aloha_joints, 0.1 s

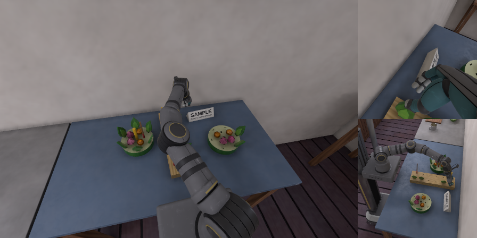R joints -28 77 -75 55 66 62 80, 689 -28 134, 42 40 -82, 0 -90 -44, 26, tips 12 20 105, 18 58 106, 3 58 105. Torso joints 592. Base. Camera 18 141 744, 66 -15 -74, -23 -97 0
[-0.493, 1.349, -1.306, 0.957, 1.160, 1.078, 1.403, 0.32, 0.012, 0.020, 0.105, 0.018, 0.058, 0.106, 0.003, 0.058, 0.105, 0.592, 0.000, 0.000, 0.000]

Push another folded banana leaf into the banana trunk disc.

[-0.503, 1.358, -1.309, 0.956, 1.155, 1.073, 1.415, 0.32, 0.012, 0.020, 0.105, 0.018, 0.059, 0.106, 0.003, 0.058, 0.105, 0.592, 0.000, 0.000, 0.000]
